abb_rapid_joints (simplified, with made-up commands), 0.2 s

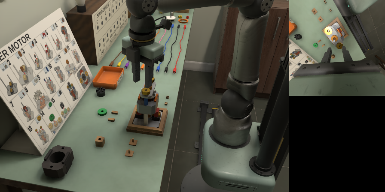R joints -47 -2 -10 91 0 91 157, 351 227 179, 0 0 -100, -86 52 0, 35. Torso joints 250. Camera 210 873 597, 17 -80 -58, -98 -20 0
MoveAbsJ [-46.9,-1.7,-10.5,91.2,-0.4,90.6,157.5], v10, fine, tool0;
g_MoveTo 35.2;
Set_torso [250.3];

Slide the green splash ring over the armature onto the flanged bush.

MoveAbsJ [-44.2,1.8,-12.5,88.4,0.3,89.8,134.0], v200, fine, tool0;
g_MoveTo 41.2;
